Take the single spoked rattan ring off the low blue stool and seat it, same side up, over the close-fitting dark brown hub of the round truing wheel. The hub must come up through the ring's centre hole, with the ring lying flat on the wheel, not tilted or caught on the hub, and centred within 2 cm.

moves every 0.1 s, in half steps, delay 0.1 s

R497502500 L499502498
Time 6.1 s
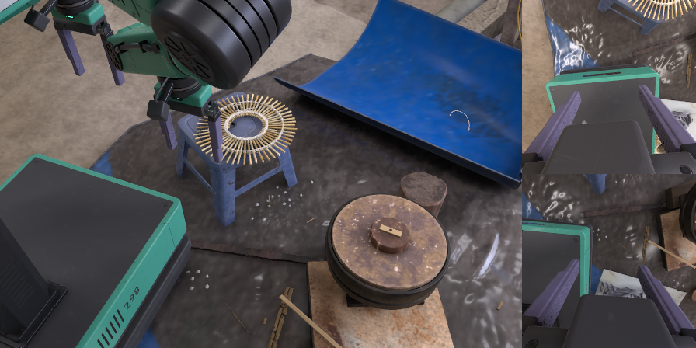C547 R468652398500600500593500462080e490555338 L420639435500600500593500462080e353603412

R499502506501502502500 L497502500
R504502515505504503500e492508493
R511500530512506509500e480518480
R515500544517510512497e471530477
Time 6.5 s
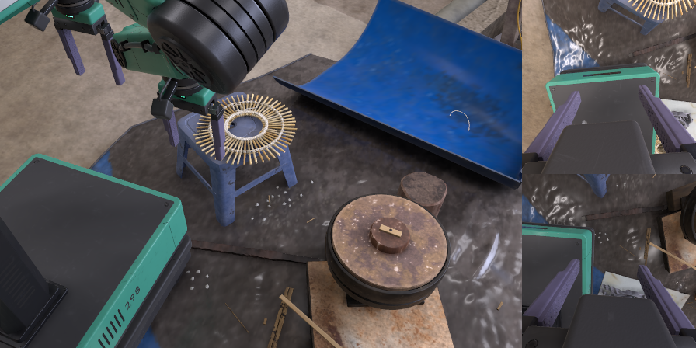C547 R469652400497600503592504461080e490555338 L420639435500600500593500462080e354603412

R520500555520512515500e467540480
R527500563524514517496e471540489
R528498565526516520500e483530498 L499502498
R527496563526516520496e499518508
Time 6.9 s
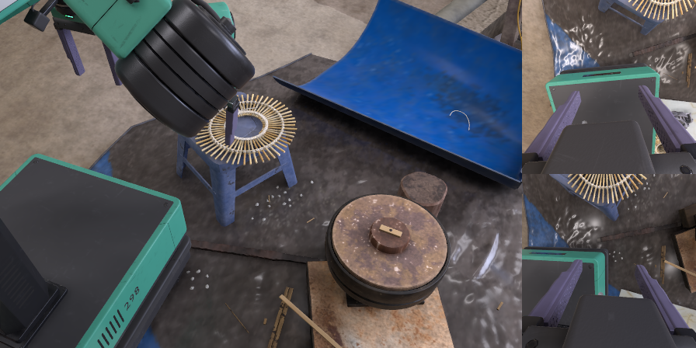C547 R474652413486597519586521454073e482563333 L420639435500600500593500462080e353603412

R524496557526516520500
R524496553528516519495
R520496548528516519500
R520496545526516520495
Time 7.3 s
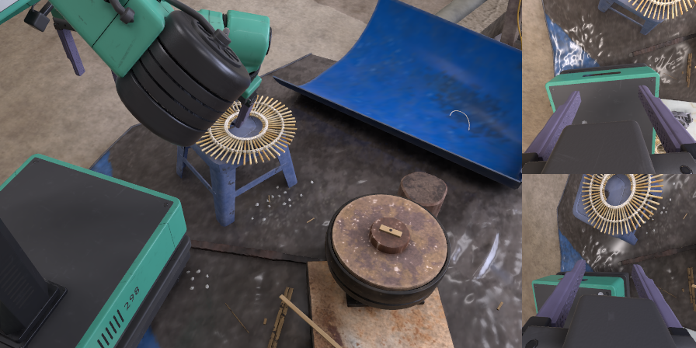C547 R479651425475588540575544451064e481567334 L420639435500600500593500462080e353603412

R519494541525516519500
R518494536525516519494
R516494530526516520500 L497502500
R515492529526516520495
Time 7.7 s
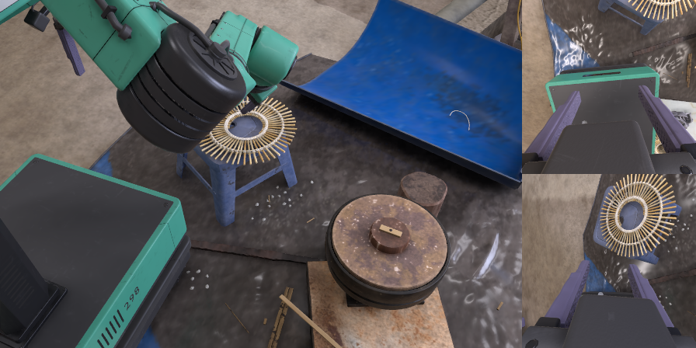C547 R484650434468574559561563453053e480570336 L420639435500600500593500462080e353603412

R513492526526516520500
R510492520526516520495
R511492514526516520500
R510492513526516520496
